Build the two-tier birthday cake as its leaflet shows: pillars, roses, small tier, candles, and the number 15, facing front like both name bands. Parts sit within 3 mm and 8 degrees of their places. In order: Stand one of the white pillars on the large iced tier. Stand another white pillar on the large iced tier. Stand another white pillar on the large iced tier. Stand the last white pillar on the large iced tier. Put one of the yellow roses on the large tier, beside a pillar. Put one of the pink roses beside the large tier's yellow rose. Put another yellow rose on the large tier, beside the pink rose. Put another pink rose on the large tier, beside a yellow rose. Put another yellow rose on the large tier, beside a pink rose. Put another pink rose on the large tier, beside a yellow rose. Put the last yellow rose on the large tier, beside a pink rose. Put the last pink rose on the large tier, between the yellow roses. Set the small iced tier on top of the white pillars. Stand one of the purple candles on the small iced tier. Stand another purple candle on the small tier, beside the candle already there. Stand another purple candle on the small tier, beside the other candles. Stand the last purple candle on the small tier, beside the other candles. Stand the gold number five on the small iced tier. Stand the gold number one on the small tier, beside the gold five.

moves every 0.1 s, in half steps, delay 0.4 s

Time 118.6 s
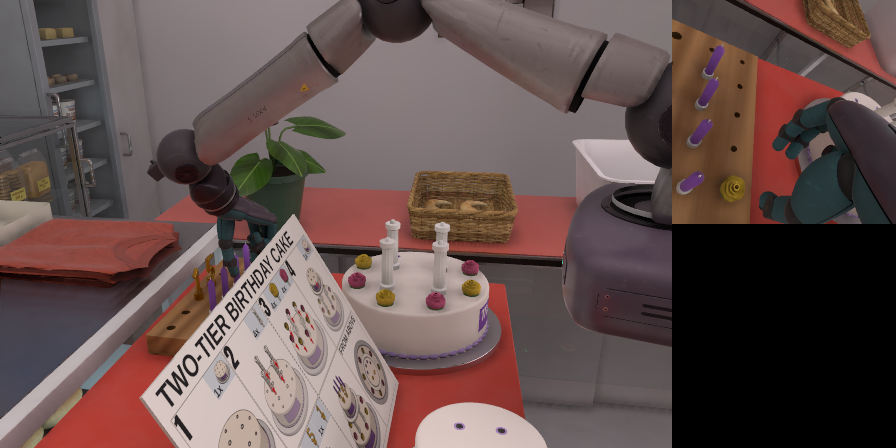C520 R459600476500600500559500581040t515519624i524574626m506574625r490540566l478539560e519500445

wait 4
R503498502
hold
hold
R504526501
R504554498501500498500
R504578498
R503584499
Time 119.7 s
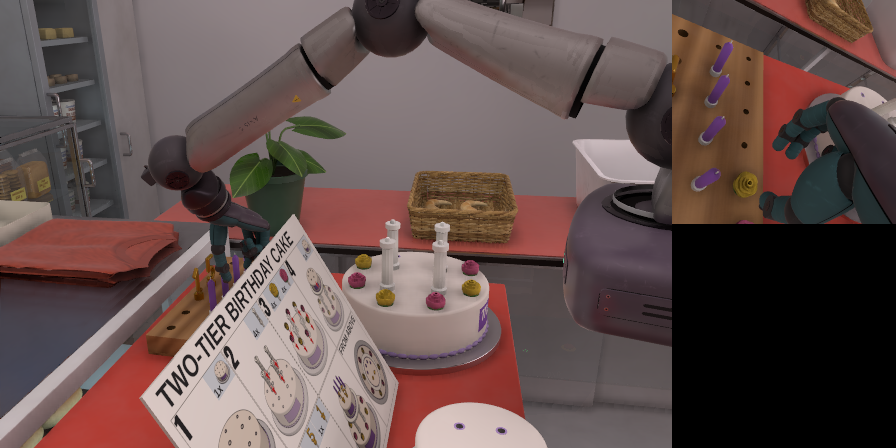C520 R457602476499600500560501580040t515519624i524574626m506574625r490540566l478539560e518503445

R504574501
R504560501
R503540499
R503526499
hold
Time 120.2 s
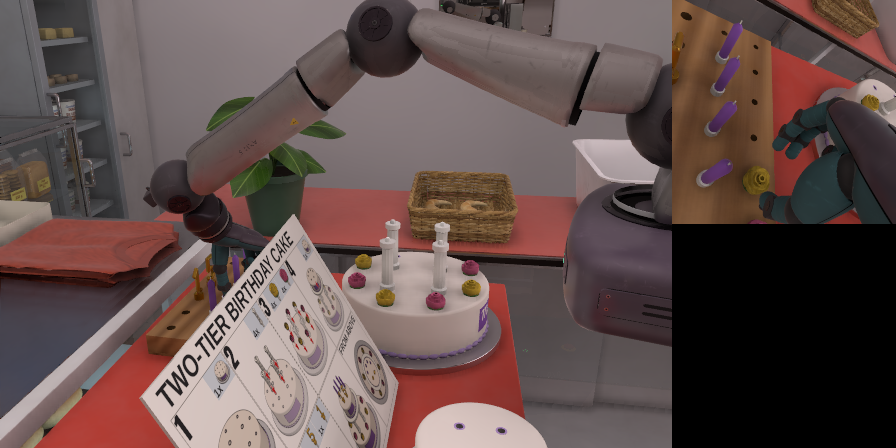C520 R457612476500600500560500580040t515519624i524574626m506574625r490540566l478539560e516510445

hold
hold
Rt500505500i500494500m500495500
hold
Rt500505500i500494500m500495500
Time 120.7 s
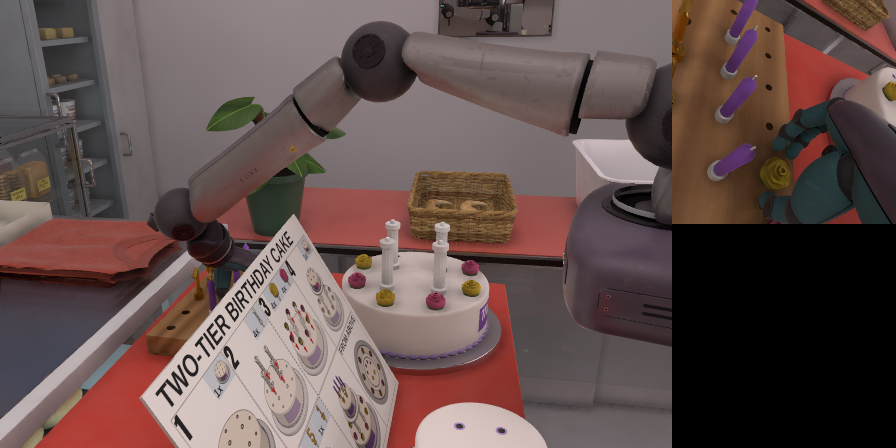C520 R458620476500600500560500580040t515519624i524574626m506574625r490540566l478539560e514517444

Rt500505500i500494500m500495500
Rt500504500i500494500m500495500
Rt500502500i500496500m500495500
R503496499t500500499i499500499m500495500
R503484499t500506499i499496499m500499500
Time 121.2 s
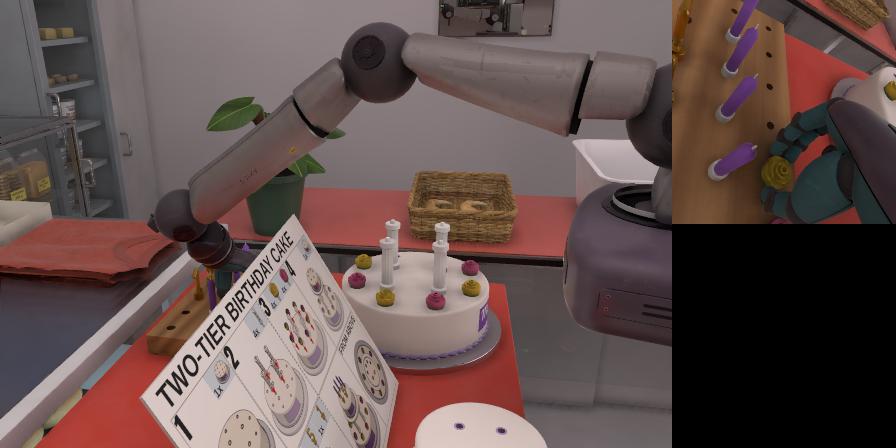C520 R458621476500600500560500580029t515524625i524567626m506569625r490540566l478539560e514517444

R503466499t501512497i499494498m500498498r500500498l501500498
R503434502t501513497r500500497e509450497
R509404504i499494498m500496498r500500497l501500497
R527384510i499493499r500500497
R549380516498502499500r500500497l501500497
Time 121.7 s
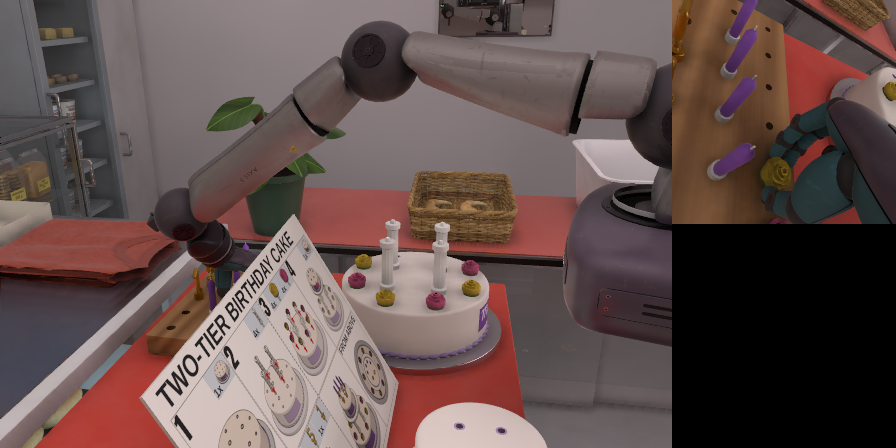C520 R458620476500600500560500580024t515525624i524565626m506565626r490540566l479539559e514516444

R574384523498504499500i499492498r500500497
R589390528t501512497m499495498r500500497l500500498
R600394530500506500500t501514497i498491497m499494498r500500497l500500498
R604398531500506500500l500501498
R609404534500506500500r500501498
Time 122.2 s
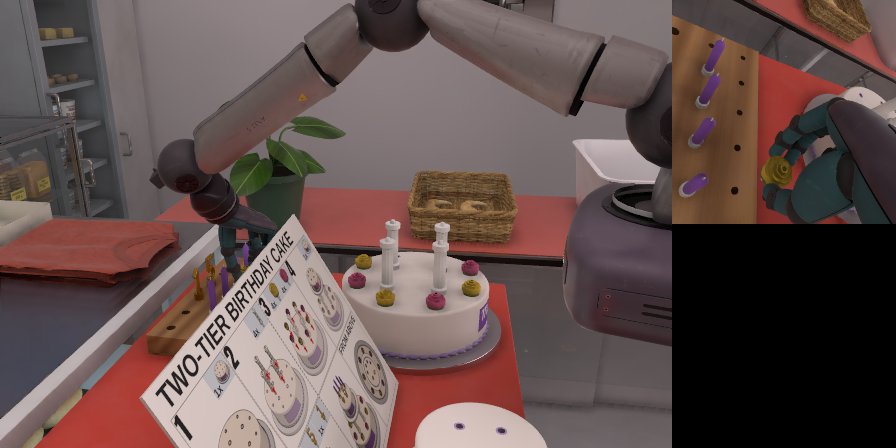C520 R462601477500600500560500580023t515527624i524565626m507565625r490540561l479539555e519501446

R614414535498506499500l500501499
R622438537499506497500
R628464539499506497500t501514496r499501499l500501499
R632484540501508498500e573444498
R635494542500508500500e570450496
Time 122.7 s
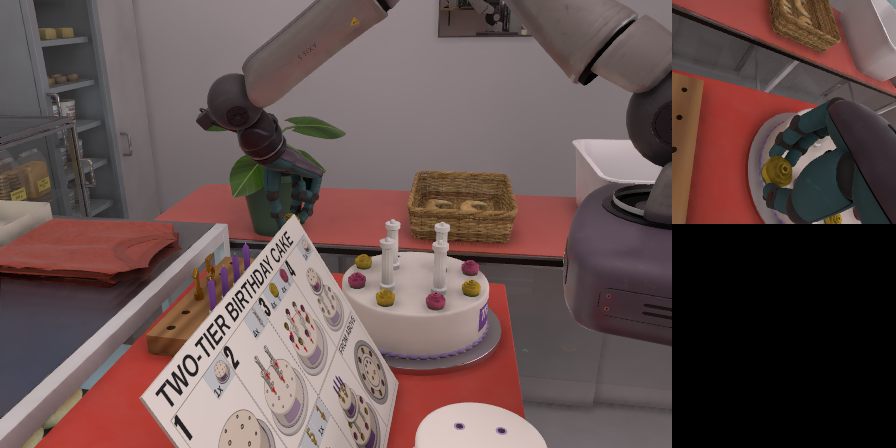C520 R481580484499600500563500578022t515527624i524563625m506565625r490541558l479540552e535478449

R637496540500508500500r500501499l500501499
R637498540500506500500
R635506542500506500500
R634518541500508500500
R630540539
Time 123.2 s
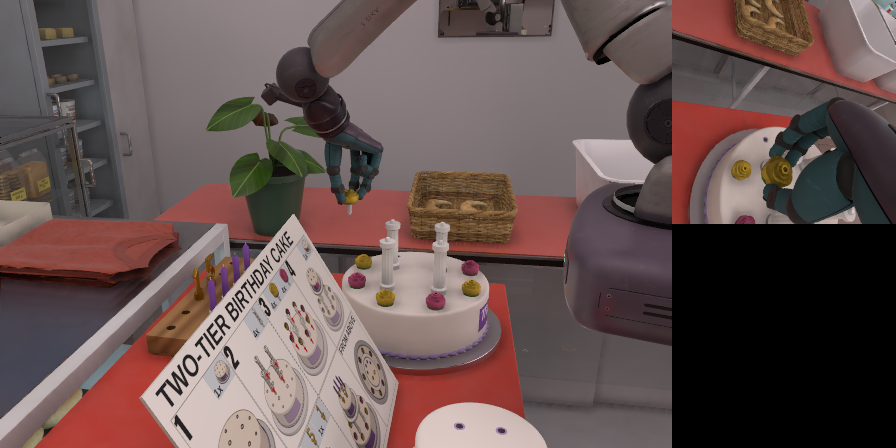C520 R506574491500600500567500575022t514527624i524564625m506565625r490542557l478541551e551464450

R623560536500506500500
R603578530500506500500
R581588523
R552592513
R528586504
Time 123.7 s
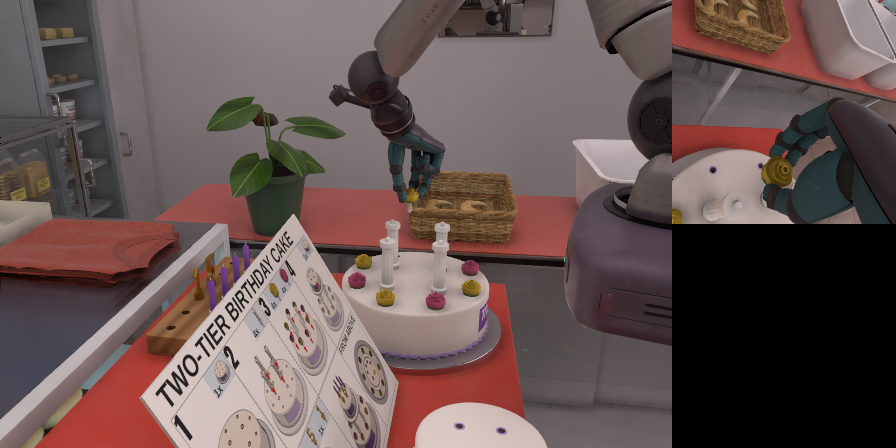C520 R533578500500600500570500572022t514527624i524564625m506565625r490542556l478542550e563458450

R512564501
R506540499
R503520499
hold
hold
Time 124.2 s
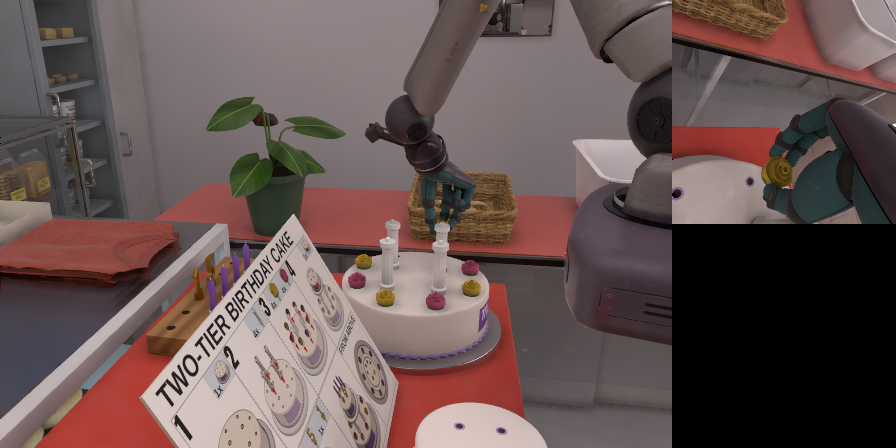C520 R545595504500600500571500570022t514527624i524564625m506565625r490542556l478542550e562464458

hold
hold
hold
hold
hold
R501500496
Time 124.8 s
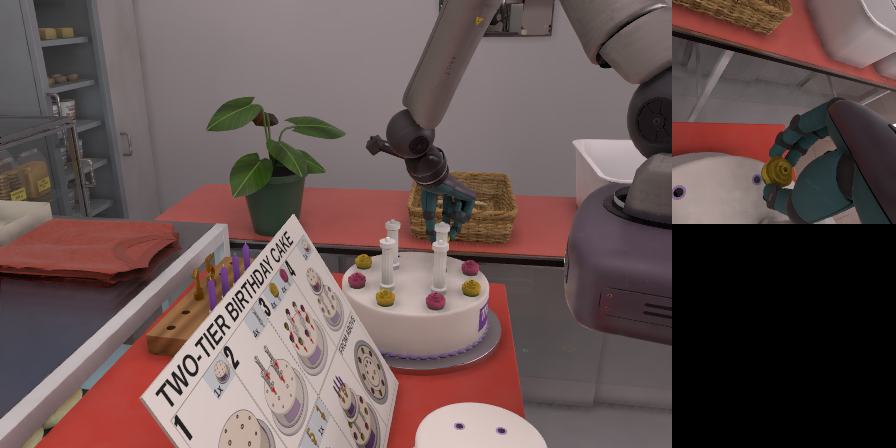C520 R545599504500600500572500570022t514527624i524564625m506565625r490542556l478542550e559468461

hold
hold
R501498498
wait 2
R502500501
R501506503
R501510503
R501512503
R502512501
R502512501
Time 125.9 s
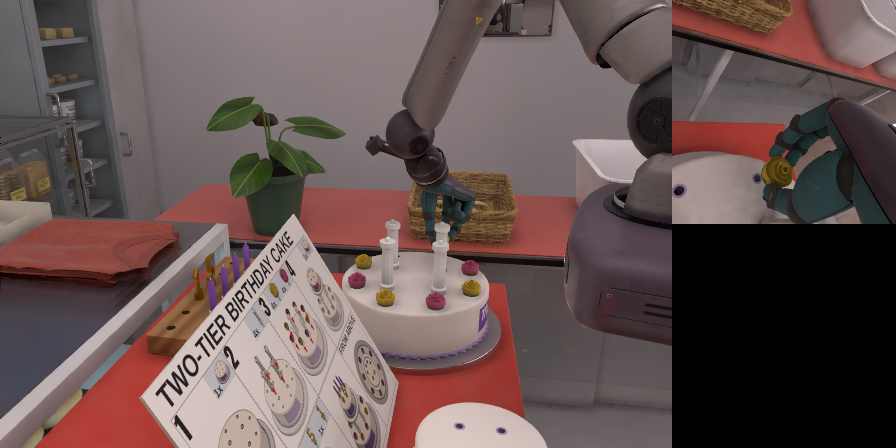C520 R545599503500600500571500570022t514527624i524564625m506565625r490542556l478542550e559468461

R501514498
R501514498
R501512498
R501512498
R501512498
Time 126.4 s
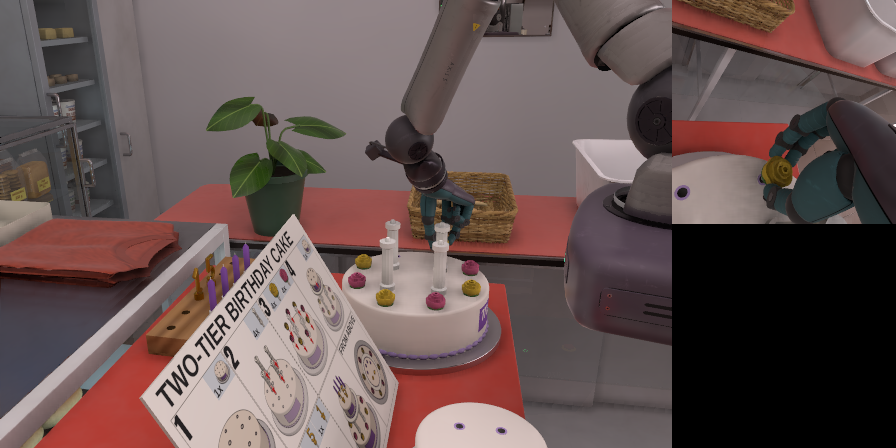C520 R545602504500600500572500570022t514527624i524564625m506565625r490542556l478542550e558470462

R501512498
R501512498
R503512499
R503512499
hold
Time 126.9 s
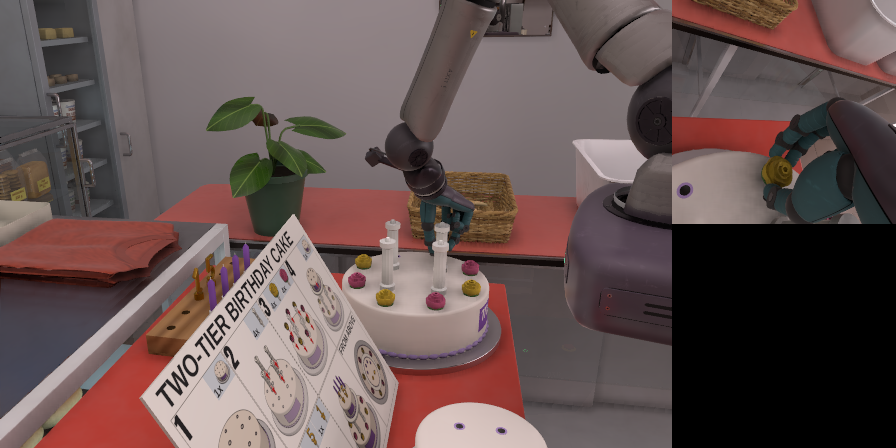C520 R545604504500600500572500570022t514527624i524564625m506565625r490542556l478542550e557472463

hold
R501502498
hold
hold
R501498498t501511497i499494498m500496498r500501500
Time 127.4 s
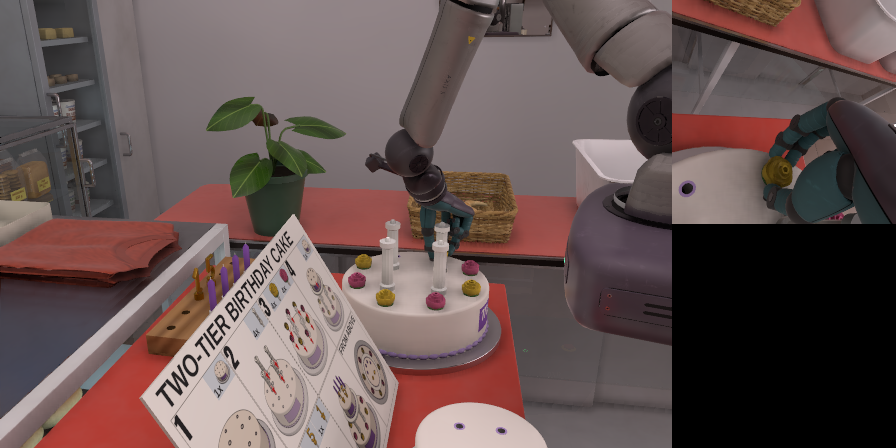C520 R545607504500600500571500570022t514527624i524564625m506565625r490542556l478542550e555473464

R503496499t500504499i500498499m500498499r500501500
R503494499t500499500i500501500m500501500r500499500
R503490499t500497500i500503500m500503500r500499500
R501480498t500495500i500505500m500505500
R498464499t501492500i499510500m500509500r500499504l500498503
R492432494t501495500i499507500m501506501l500499503
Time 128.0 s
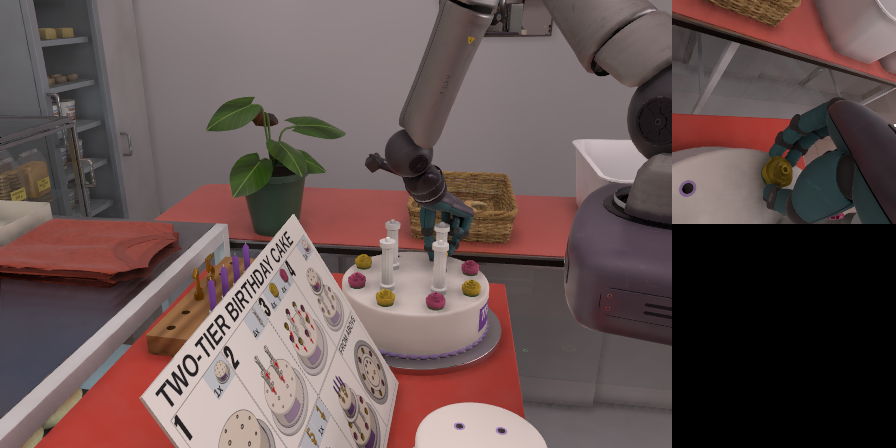C520 R545607504500600500571500570023t514527624i524564625m506565625r490543556l478542550e555474464

R479406488500498500500t501498500r500499507l501498506
R455392477500494500500l501499503
R431396466498490499500r500500504l500500502
R405418456498488499500l500500502
R388444448498486499500r500500502
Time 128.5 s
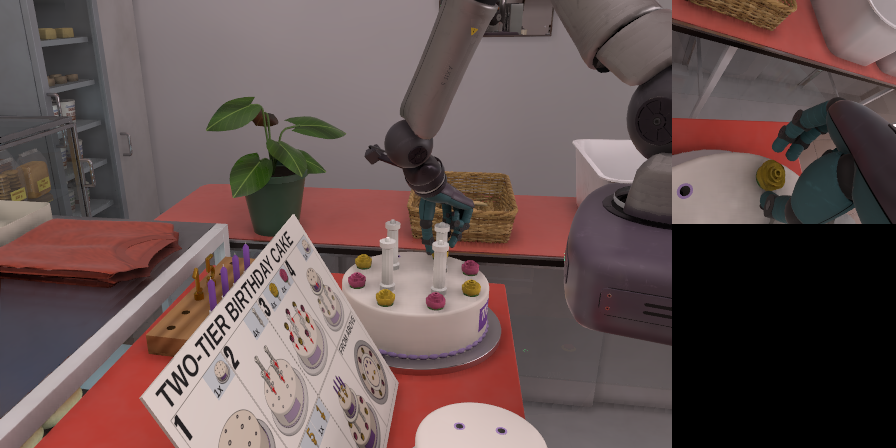C520 R545602504500600500572500570040t515519624i524574625m506574625r490541559l478540553e558470462

R379470444500486500500
R376486441500486500500l500500502
R376496441500486500500
R376498441500484500500
R374500440500484500500
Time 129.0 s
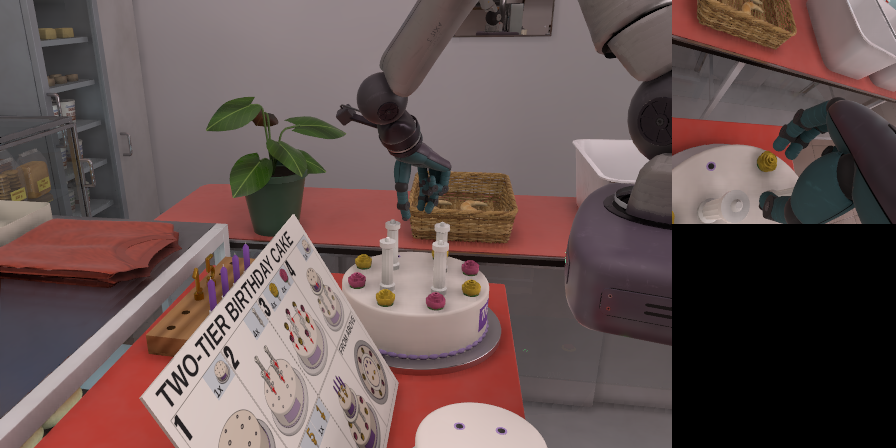C520 R530583498500600500567500574040t515519624i523574625m506574626r490541565l478539558e561461452

R375500439499484502500
R375500439499484502500
R376502441499484502500
R377516443500484500500
R379534444500486500500
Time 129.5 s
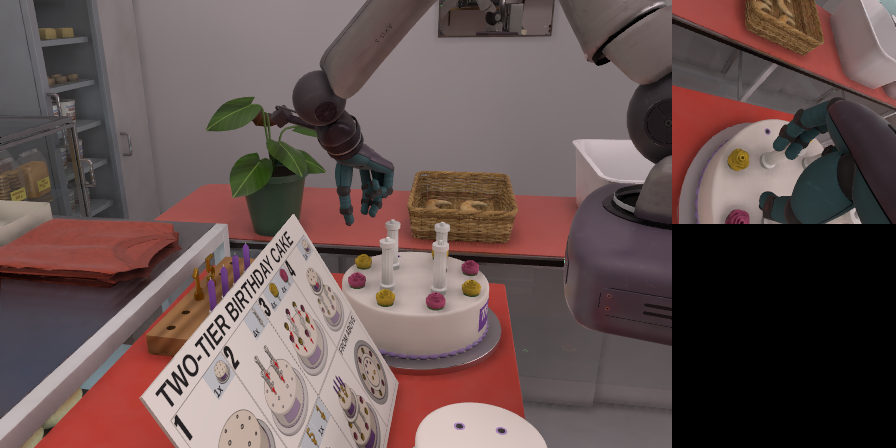C520 R508582488501600500560500580040t515519624i523574625m506574626r490540566l478539559e550465450

R383554444500486500500
R390570446499486502500
R393580448501486503500
R400580452501488503500
R420566461502490501500
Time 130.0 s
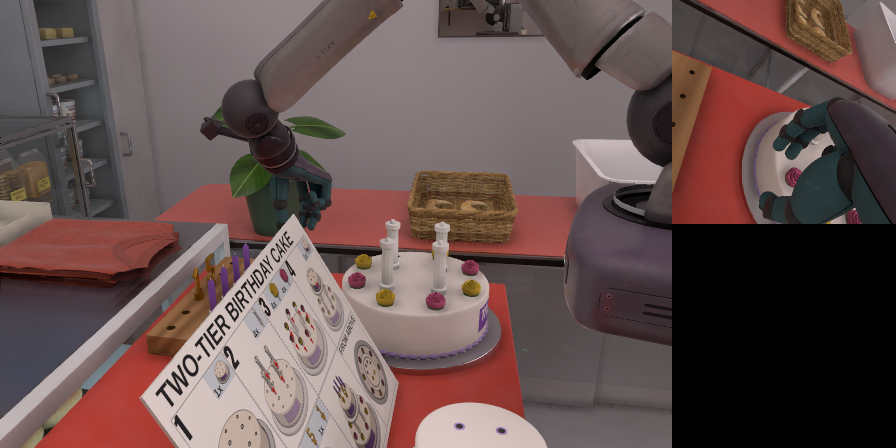C520 R482583476501600500551500586040t515519624i523574625m506574626r490540566l478539559e536475447

R444546472
R469526485
R487510494501498503500
R498504499499498502500
R502500501
